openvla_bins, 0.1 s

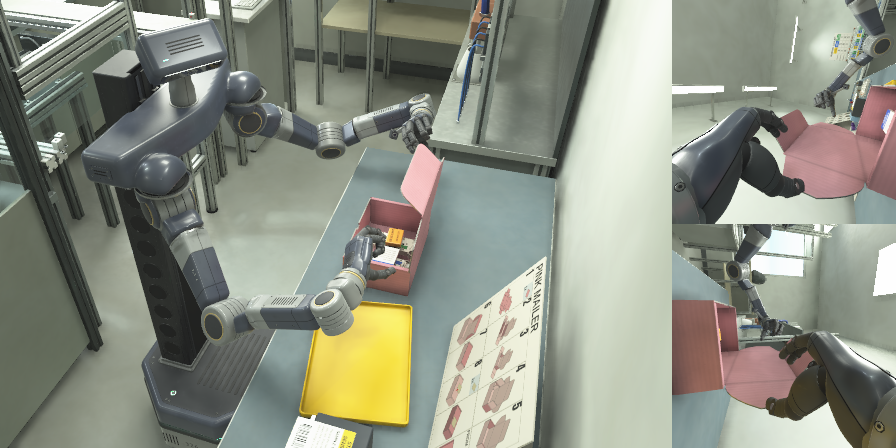R 104 67 1349, 76 -2 65, -31 -89 33, 60, tips 15 10 124, 24 85 125, 6 85 125, -10 40 66, -21 39 60. L 225 -183 1611, 27 83 -49, 60 26 76, 73, tips 15 -3 124, 24 -91 125, 6 -91 125, -10 -40 66, -22 -39 60. Base. Camera 1954, 0 -77 -64

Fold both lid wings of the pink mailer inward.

128 128 128 128 128 128 160 128 128 128 128 128 128 128 128 128 128 128 128 128 128 128 127 130 133 137 137 121 194 128 128 128 128 128 128 128 128 128 128 128 128 128 128 128 128 128 128
